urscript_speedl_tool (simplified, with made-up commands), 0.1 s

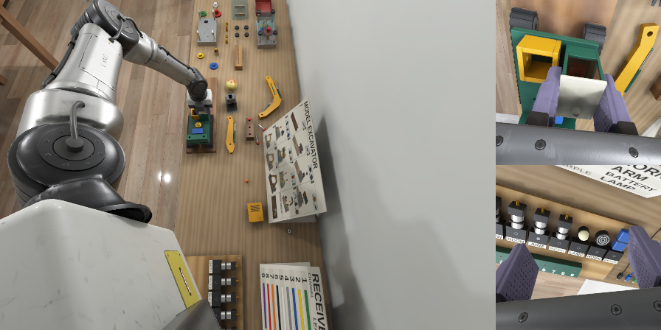R 30 726 -314, -1 100 -2, 50 -1 -86, 94. L -190 805 564, 0 100 1, 100 0 5, 35. Base. Head 61 69. Camera 937, 0 93 36, 100 0 0

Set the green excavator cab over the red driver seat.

right: speedl(in_tool([0.000, 0.000, 0.000, 0.00, 0.00, 0.00]), a=5)
right: rq_move(0)
left: speedl(in_tool([0.001, 0.000, 0.026, 0.00, 0.00, 0.00]), a=5)
left: rq_move(190)
set_base([0.000, 0.000, 0.00])
set_head([0.00, 0.00])
